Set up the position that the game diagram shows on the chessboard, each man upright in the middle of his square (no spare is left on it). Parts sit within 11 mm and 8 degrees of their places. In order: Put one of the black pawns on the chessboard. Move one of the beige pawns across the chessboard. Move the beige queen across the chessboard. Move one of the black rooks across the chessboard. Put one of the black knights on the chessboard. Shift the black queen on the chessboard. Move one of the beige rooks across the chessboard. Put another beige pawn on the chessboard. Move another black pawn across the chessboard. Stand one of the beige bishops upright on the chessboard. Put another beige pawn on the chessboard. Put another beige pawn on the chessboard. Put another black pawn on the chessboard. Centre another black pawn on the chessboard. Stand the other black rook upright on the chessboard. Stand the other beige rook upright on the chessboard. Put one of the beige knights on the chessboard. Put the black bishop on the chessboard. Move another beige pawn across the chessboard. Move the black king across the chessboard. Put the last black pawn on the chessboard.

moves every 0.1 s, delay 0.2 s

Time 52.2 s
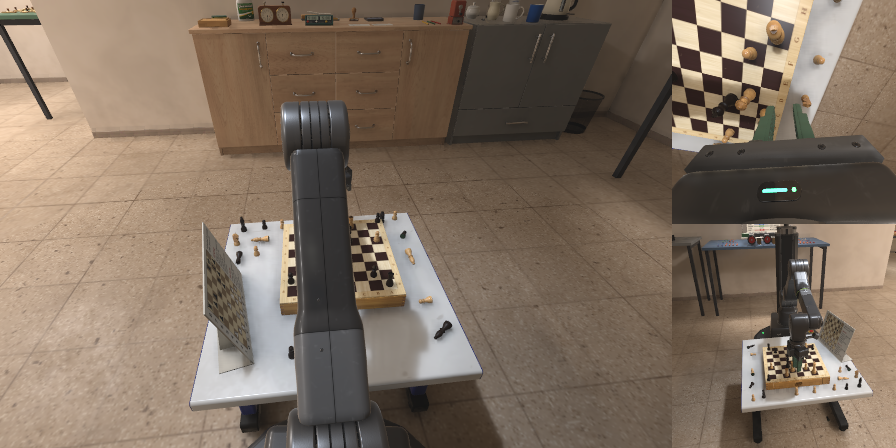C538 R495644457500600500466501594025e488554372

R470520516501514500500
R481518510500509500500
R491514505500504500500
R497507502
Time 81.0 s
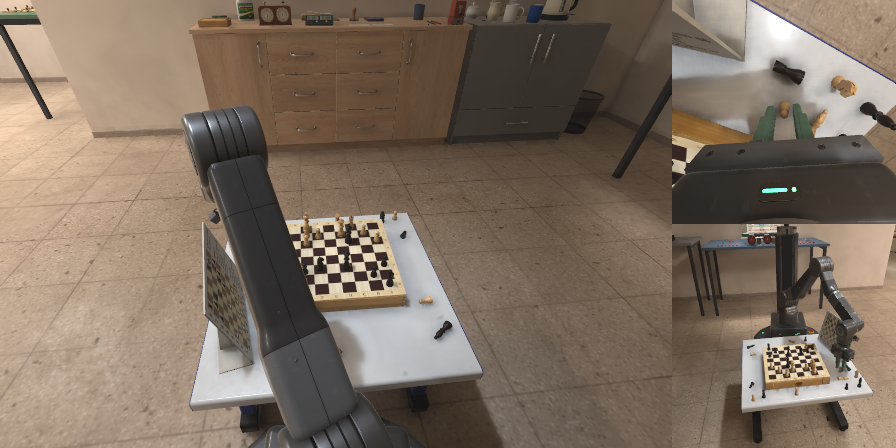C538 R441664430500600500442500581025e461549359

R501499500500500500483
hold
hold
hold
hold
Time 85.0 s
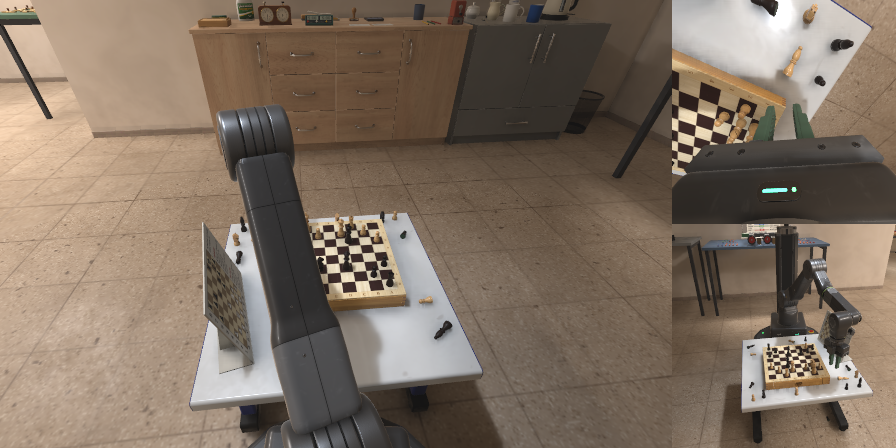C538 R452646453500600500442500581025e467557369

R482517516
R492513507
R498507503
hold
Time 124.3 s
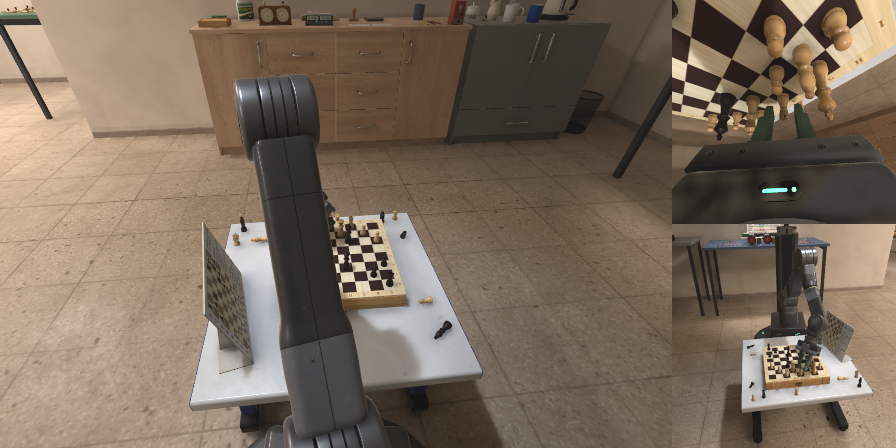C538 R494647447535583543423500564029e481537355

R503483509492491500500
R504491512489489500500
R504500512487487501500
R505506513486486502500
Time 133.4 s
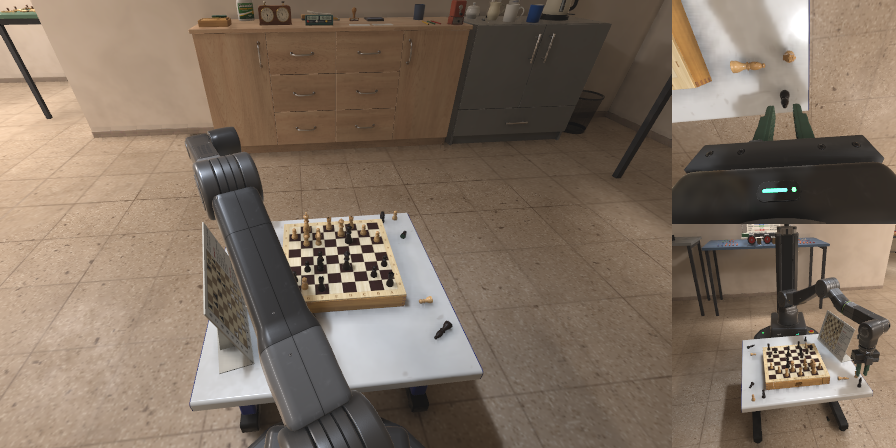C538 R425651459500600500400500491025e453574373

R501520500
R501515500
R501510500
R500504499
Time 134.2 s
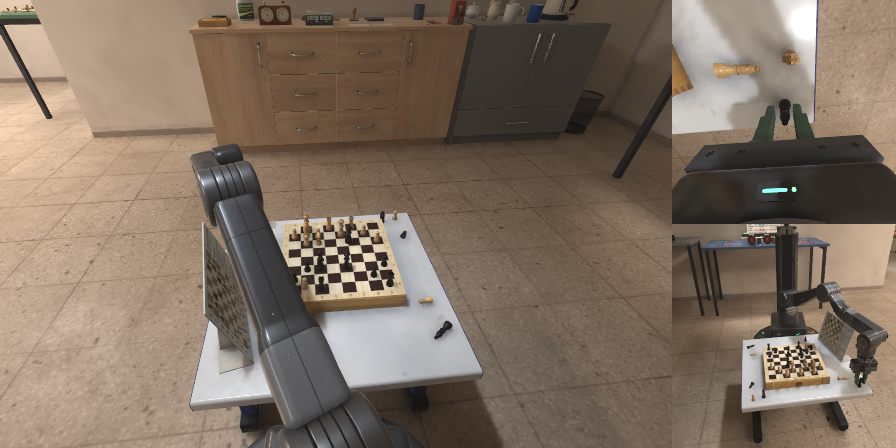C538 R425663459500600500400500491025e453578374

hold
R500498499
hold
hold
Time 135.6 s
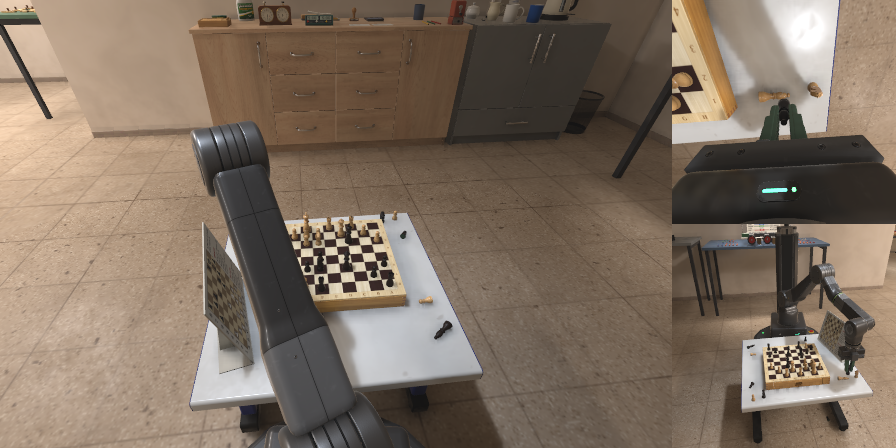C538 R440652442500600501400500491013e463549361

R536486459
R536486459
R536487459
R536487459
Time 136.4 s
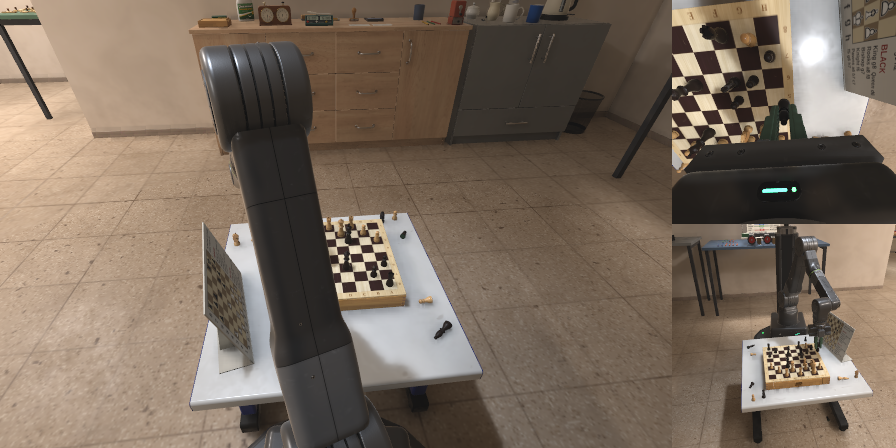C538 R472641406500600501400500490013e483522334

R518512479
R507515493
R501510499
hold
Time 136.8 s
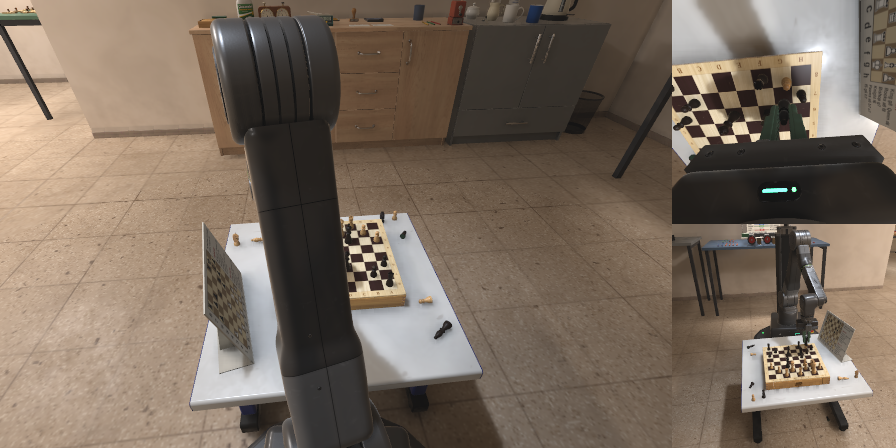C538 R482644395500600500400500491013e486520330

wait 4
R500500500
hold
hold
hold
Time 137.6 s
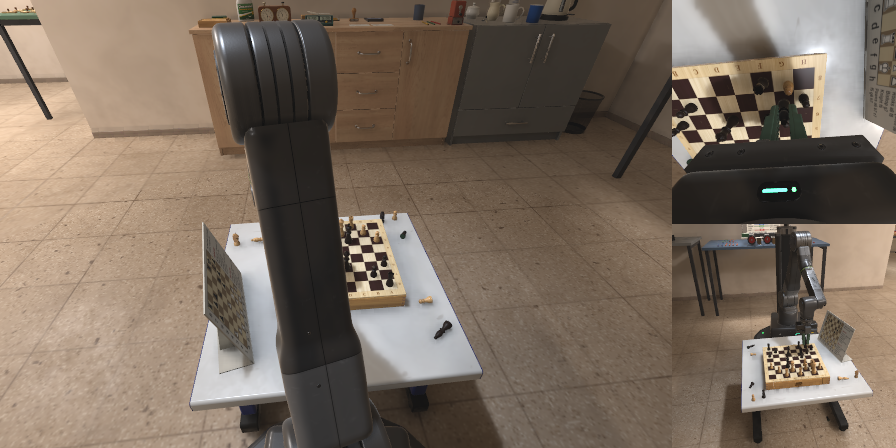C538 R482646395500600500400500491013e485520331

R499506500
R499512500
R500512500
R500508500500500501512
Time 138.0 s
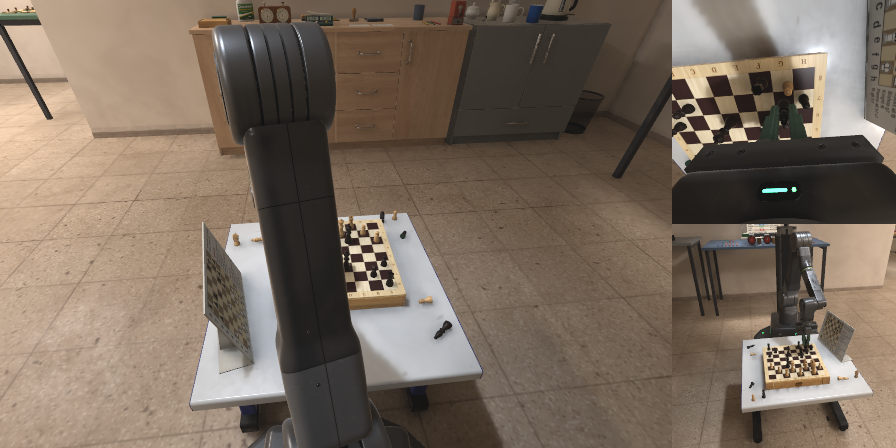C538 R482649395500600500400500491013e485522333

R500504499
hold
hold
hold
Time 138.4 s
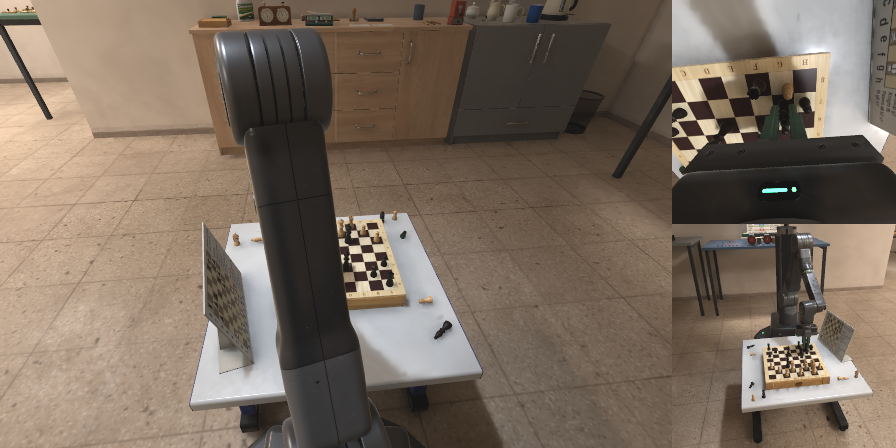C538 R482651395499600500400499491025e484522335

hold
R500489500
R500477499
R500466495
R499463491
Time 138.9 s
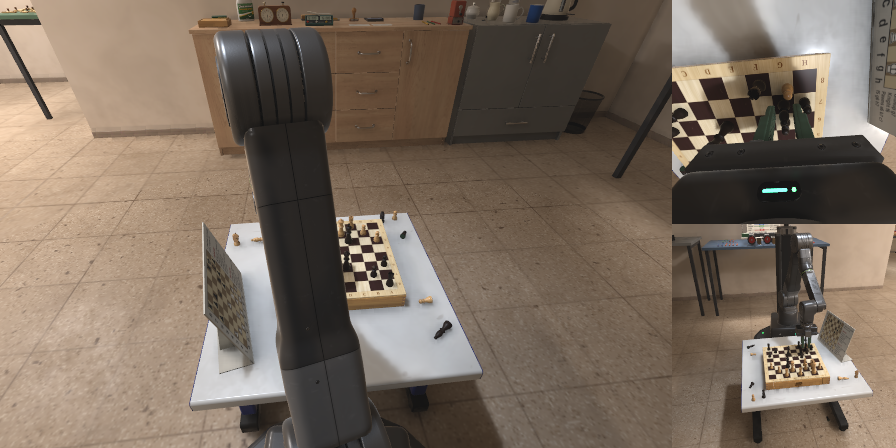C538 R482648395499600500400499491025e485521331

R497483486
R497507484
R498517489
R499514496
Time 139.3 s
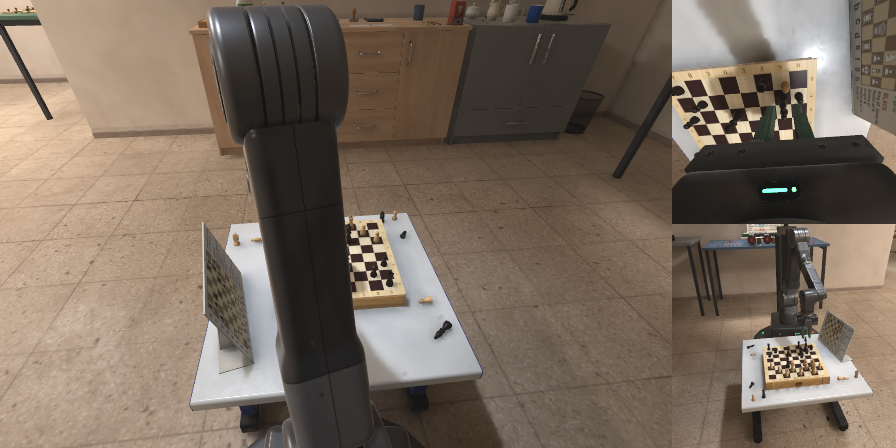C538 R481639390499600500400499491025e487517323

R500508499
hold
hold
hold
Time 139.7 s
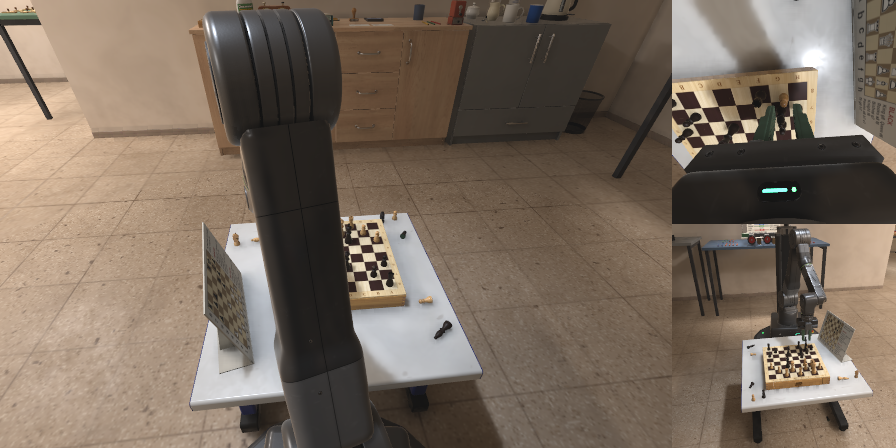C538 R480644389499600500400499491025e486518325

R500507500
R500514500501500499500
R500517499
R500515499500500500500
R501512499
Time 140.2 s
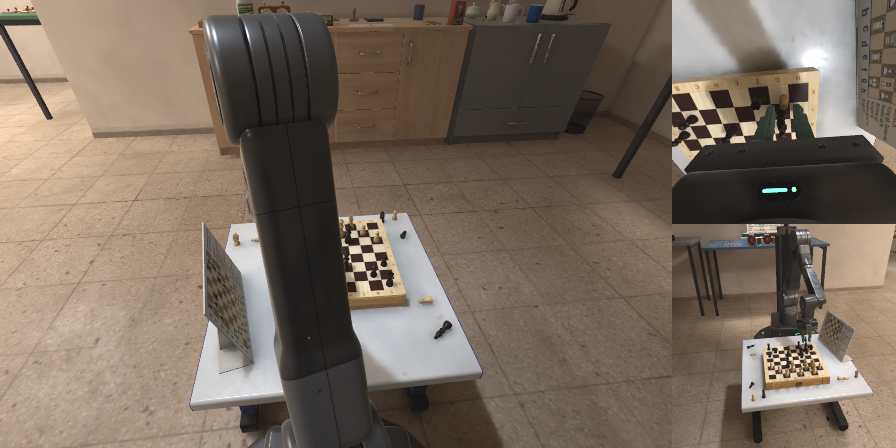C538 R480648389500600500400500491025e485519329

R501508500
R500503500
hold
R500499499500500500483
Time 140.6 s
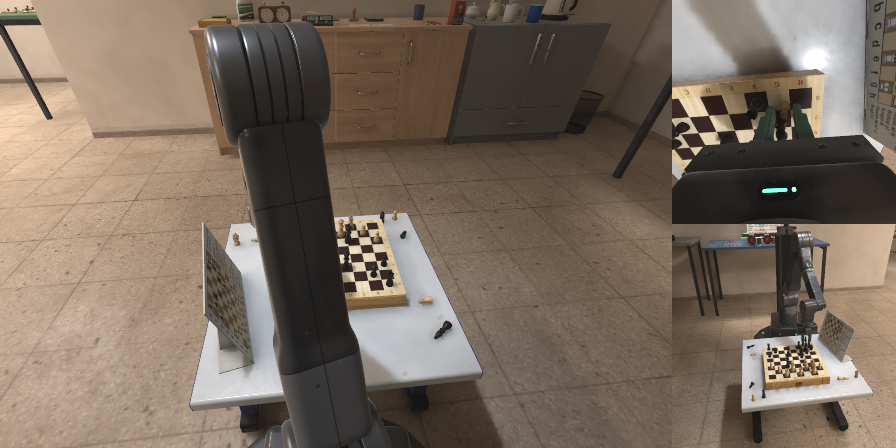C538 R480653389500600500400500491025e484521332

hold
hold
hold
hold
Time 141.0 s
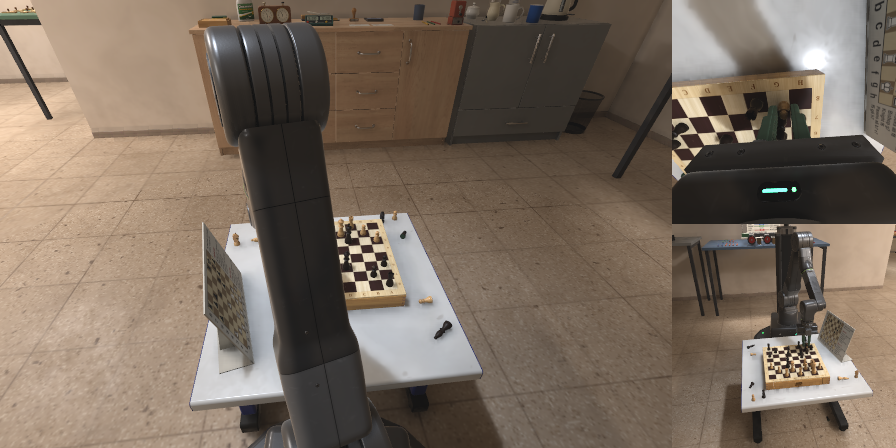C538 R480653388500600500400500491011e484521331

hold
R500500500500500500495
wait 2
R500488499
R501476500
R504464504
R508460510
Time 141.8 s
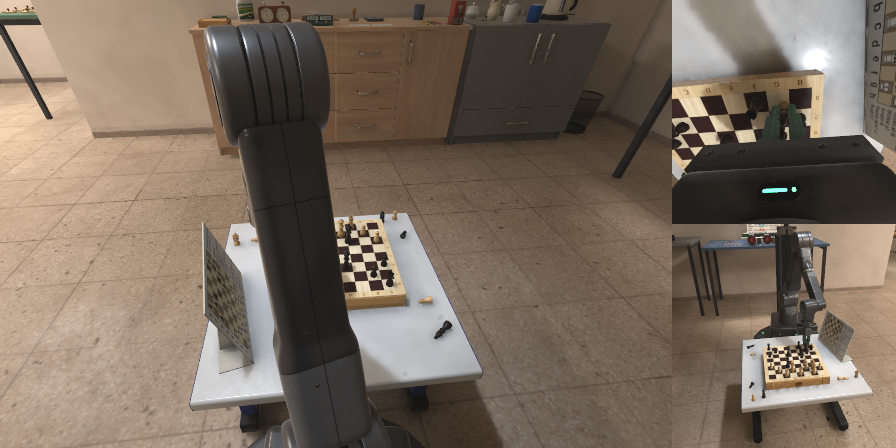C538 R480649388500600500400500491011e485519328

R516469522
R523484532
R527498538
R528506539
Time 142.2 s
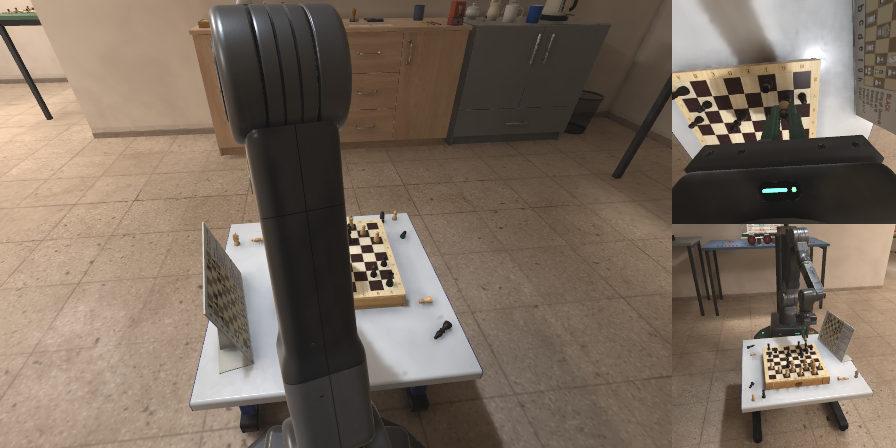C538 R485635396500600500400500491011e489518326

R529512538
R528514537
R524517533
R520519527
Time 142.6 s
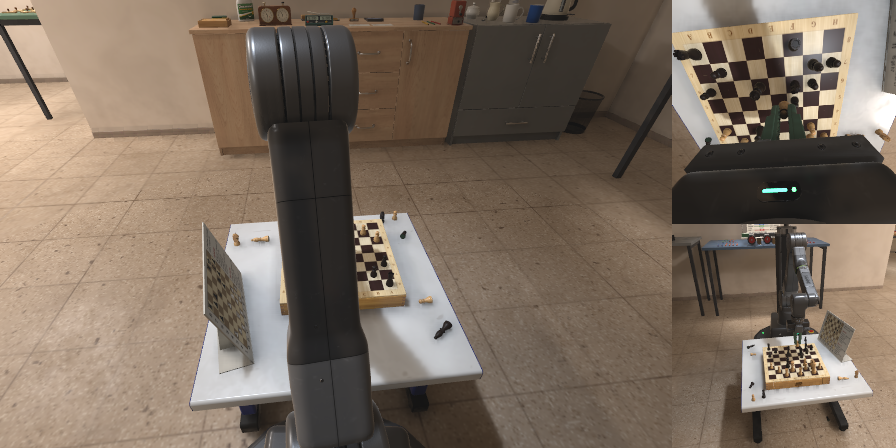C538 R498638413500600499400500491011e493525341

R512517516
R504514506
R500507500
R500502499
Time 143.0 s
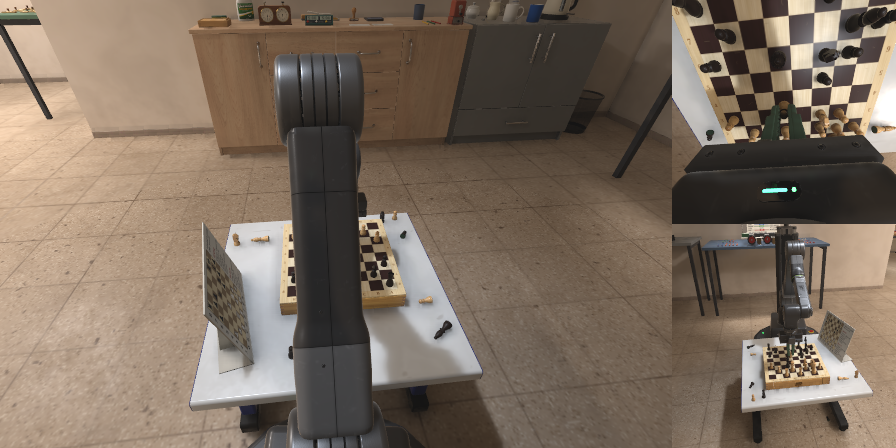C538 R505646422500600500400500491011e495531350

hold
hold
R499506500
R499512500
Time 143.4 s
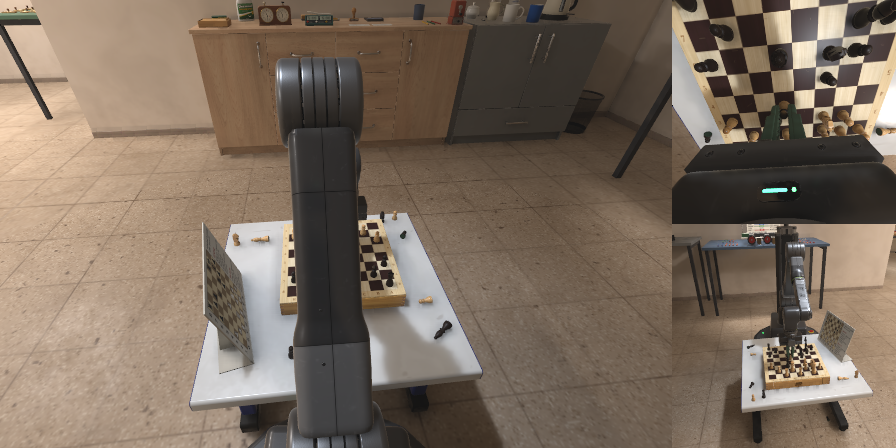C538 R505648422500600500400500491011e495531351

R500512500
R500508499501500500514
hold
R500500500500500500500
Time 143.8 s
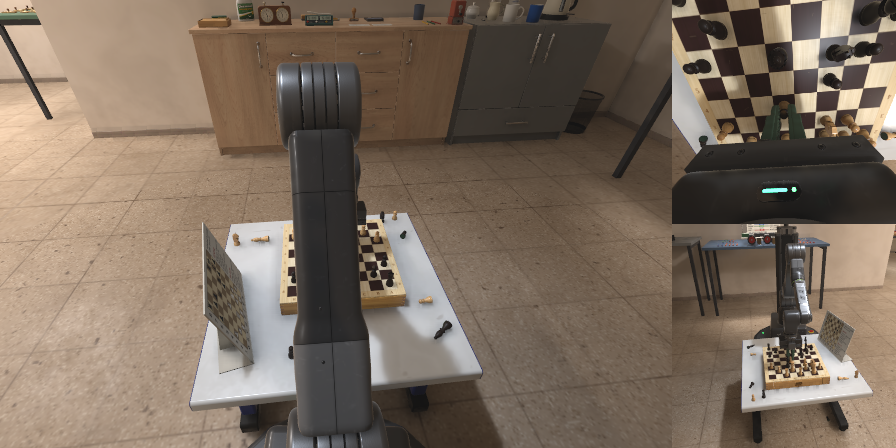C538 R505652422500600500400500491011e494533353

hold
hold
hold
R500488499
R500476500
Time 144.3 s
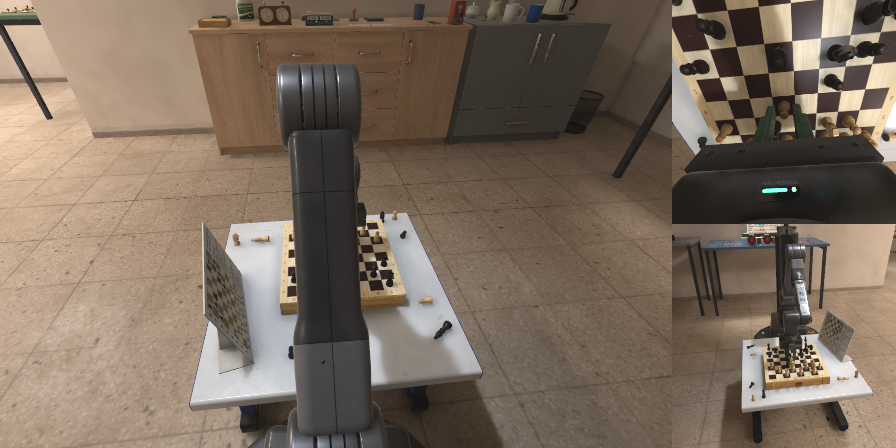C538 R505653423500600500400500491025e494533353

R501464503
R503460507
R508468517
R511482524
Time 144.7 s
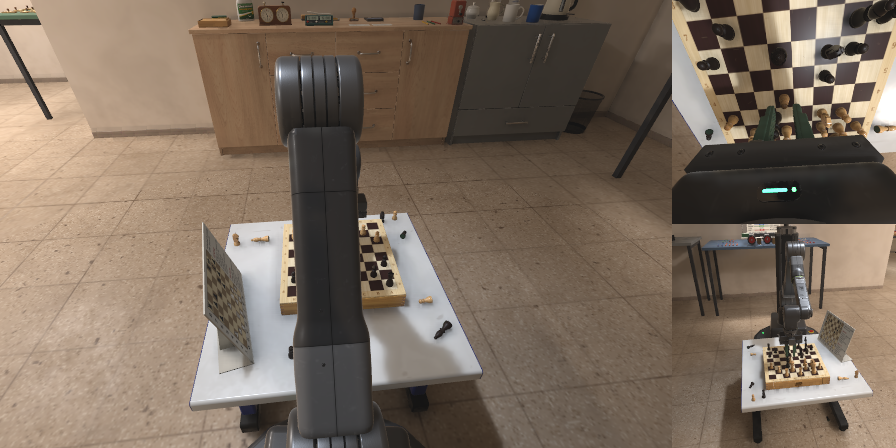C538 R505641424500600500400500491025e495529347

R508498519
R504507509
R501506502
hold
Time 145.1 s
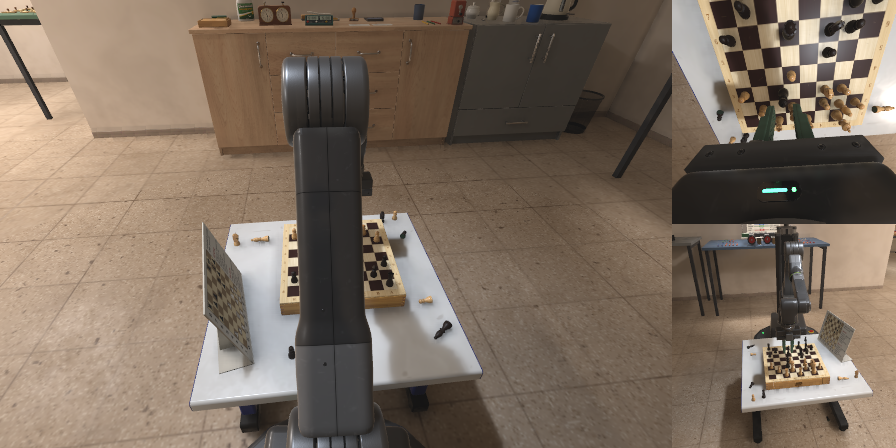C538 R509636432500600500400500491025e497532352

hold
hold
R500510500
R500520500
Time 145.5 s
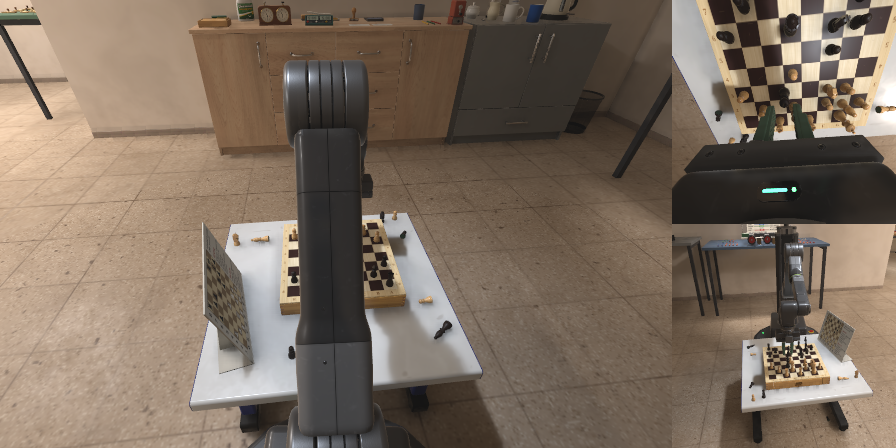C538 R509637432500600500400500491025e497532352

R500523499
R500520499
R500515499
R500510500
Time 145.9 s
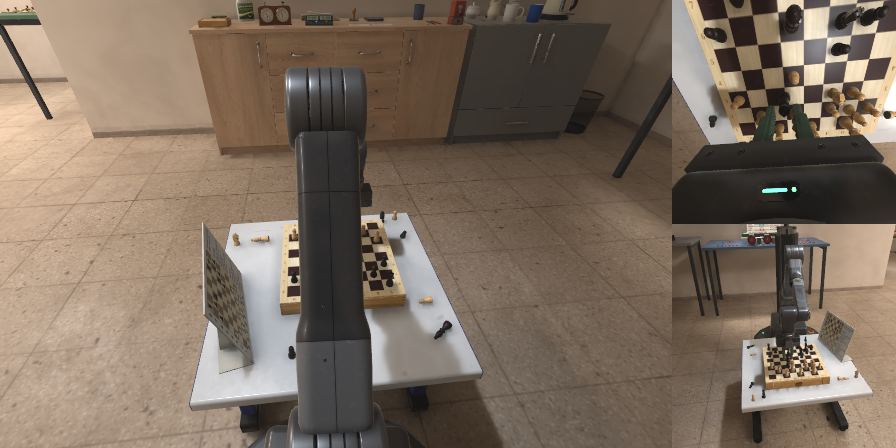C538 R509646432500600500400500491025e496535356

hold
hold
R500499499500500500485
hold
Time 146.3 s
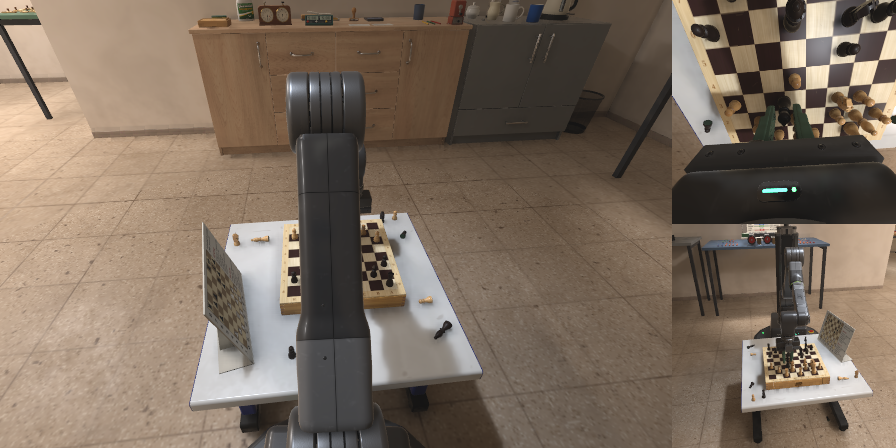C538 R509649432500600500400500491025e496536357

hold
hold
hold
hold
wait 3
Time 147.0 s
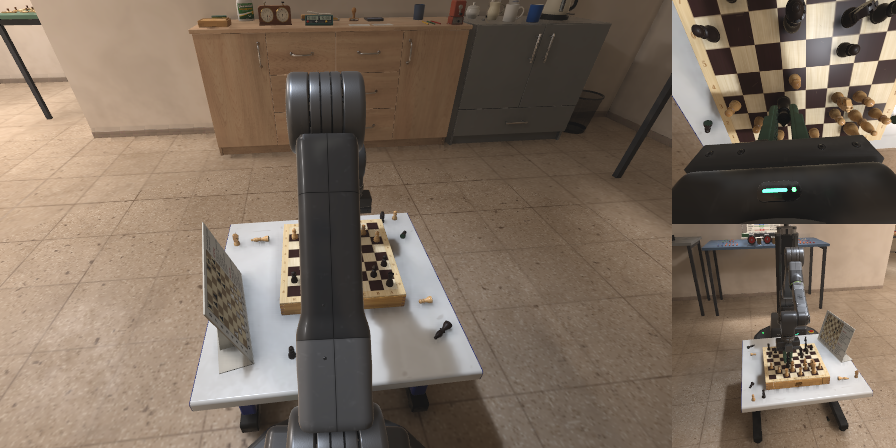C538 R509649432500600500400500491016e496537357

hold
R499488500500500500490
R498476497500499500500
R493469486500494500500
R486470474500488500500
R481478465500483500500
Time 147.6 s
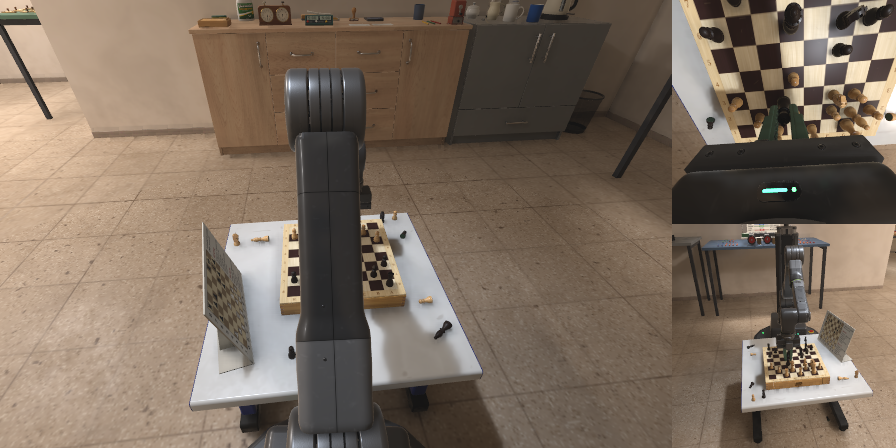C538 R508642431500600500401500489016e496532352

R478488461500481500500
R477492460500480500500
R477493459500480500500
R477494458499480500500
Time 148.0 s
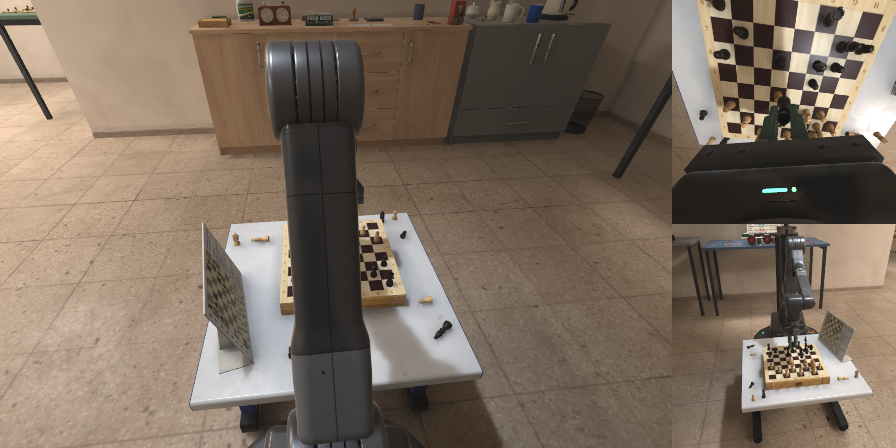C538 R499634415500600501407501464015e493523337

R477495459499480500500
R477498459500480501500
R478503461500481501500
R484516471499486500500
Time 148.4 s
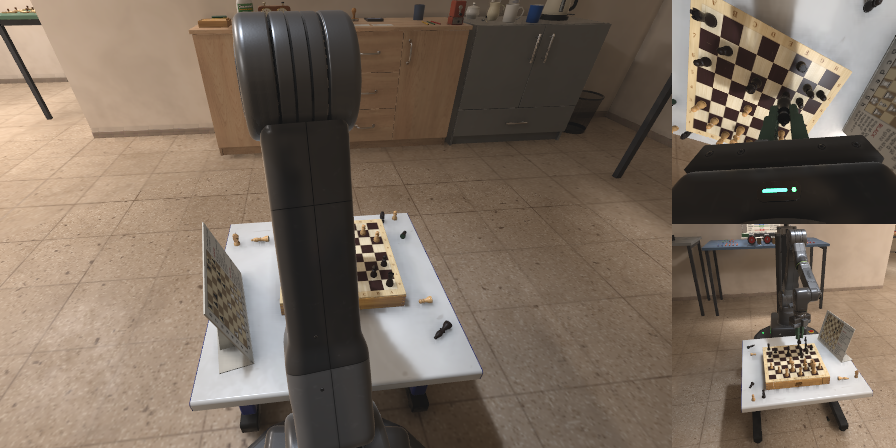C538 R489632398500600501423501437015e490516322

R490528482499491500500
R495527491
R499518497
R500508500
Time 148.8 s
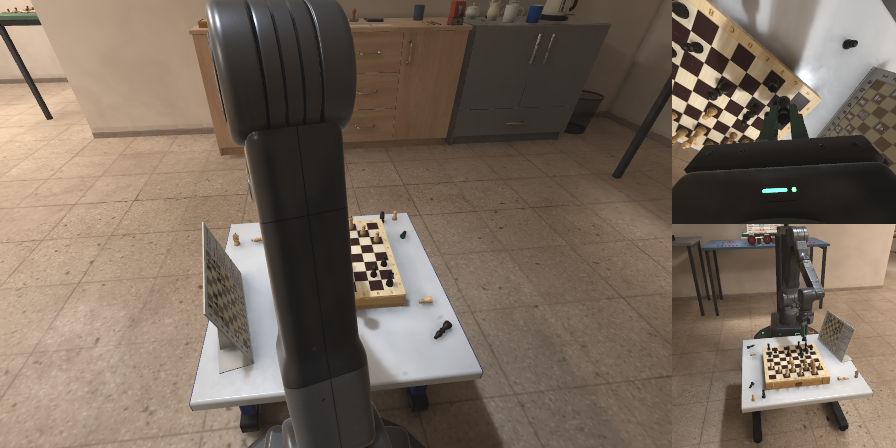C538 R483640386500600500436500423015e488517322

R500502500
hold
hold
R500506500
R499511500500499500500
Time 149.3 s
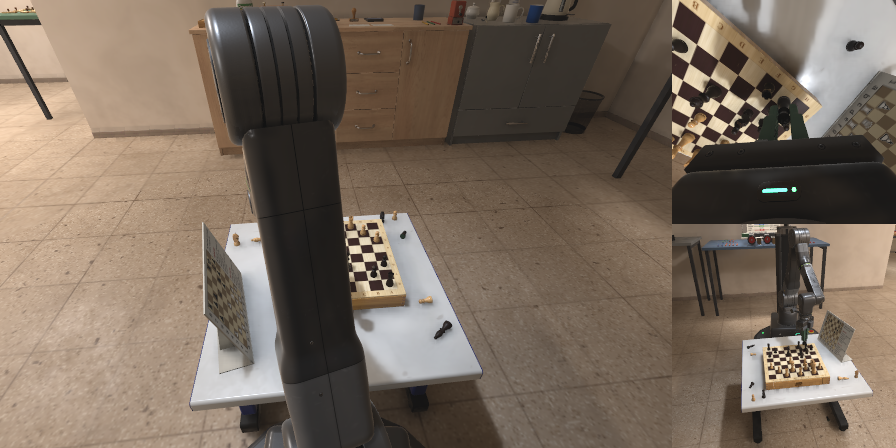C538 R483644386500600500436500423015e487517324

R499511500
R500508500500500500513
hold
R501501499
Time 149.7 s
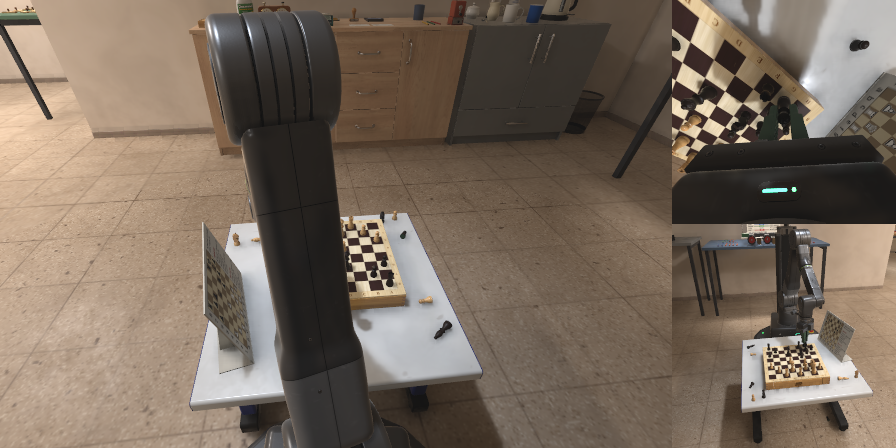C538 R482648386500600500437500423015e486519327

hold
hold
R500499500
hold
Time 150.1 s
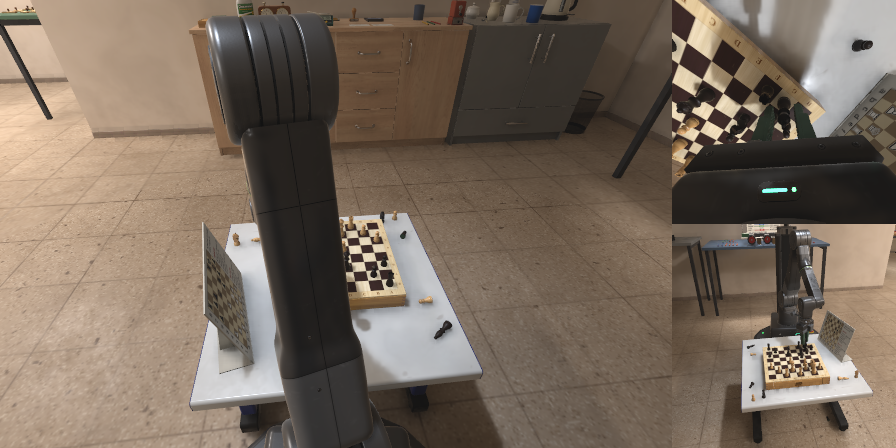C538 R482649386500600500436500423028e486519328

hold
R500488500
R500475499
R499464495
R498460489
R496475475
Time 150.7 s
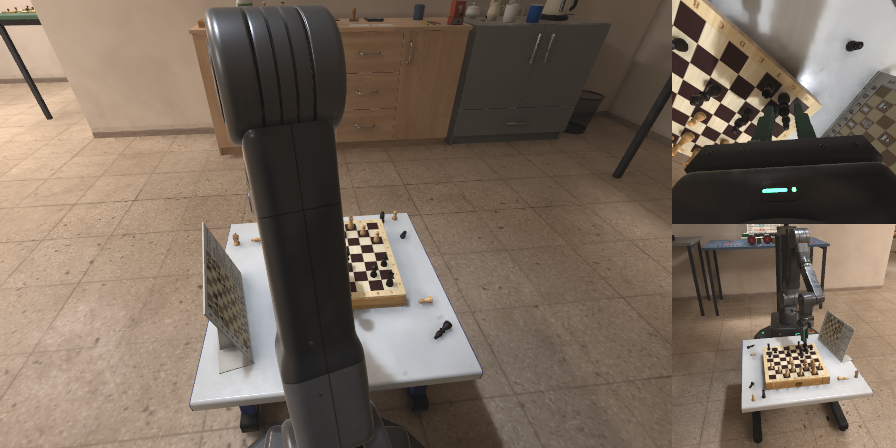C538 R482639386500600500436500423028e488516320

R494497461
R493515457500500500500
R494525459
R494530460
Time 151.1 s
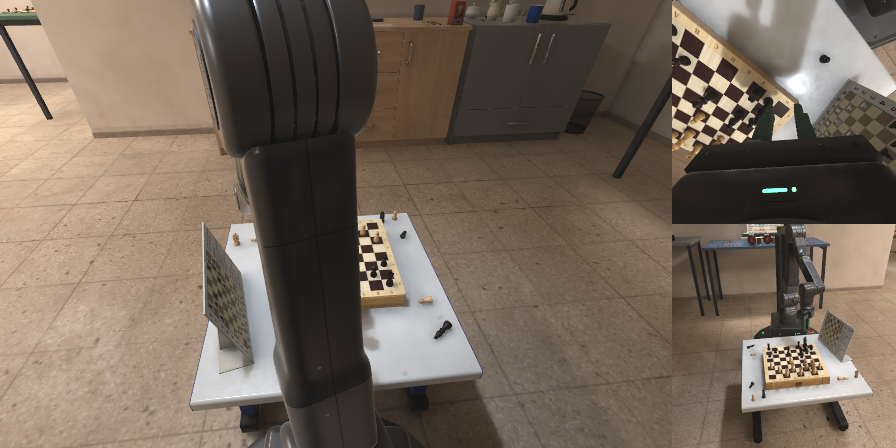C538 R480636371500600500436500423028e491512307

R494530462
R495529465
R496527470
R497521481
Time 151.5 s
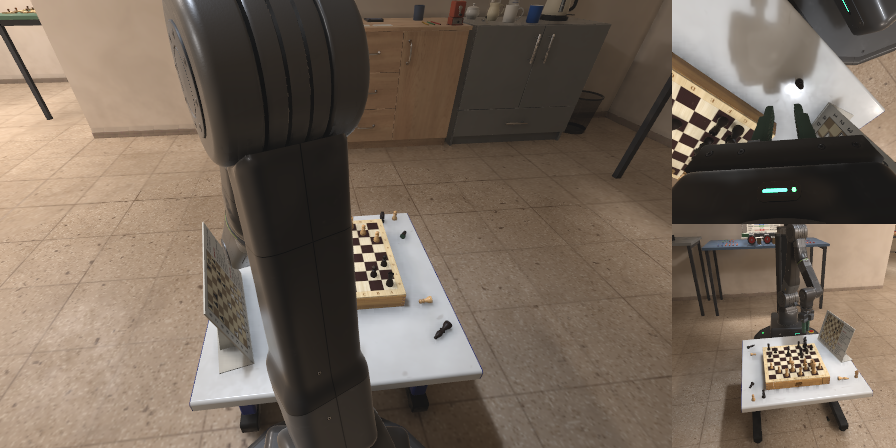C538 R477649355500600500436501423028e488512306

R498515491
R500508497
hold
hold
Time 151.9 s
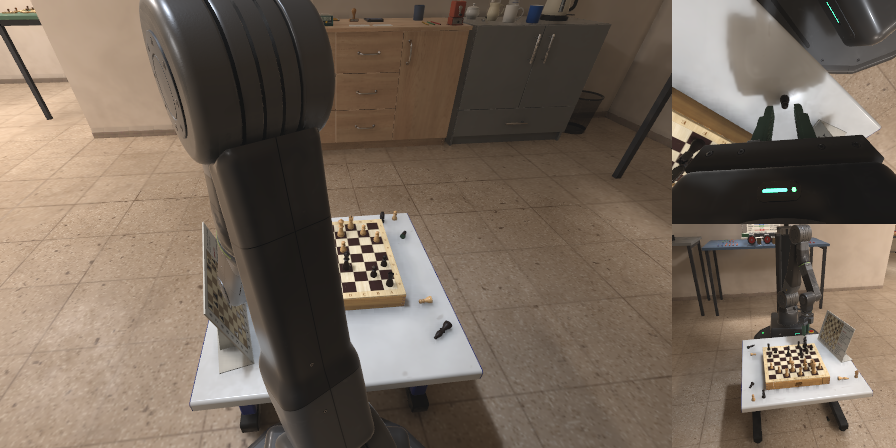C538 R476656349500600500436500423028e483514311

hold
R499510501
R498520501
R498519501
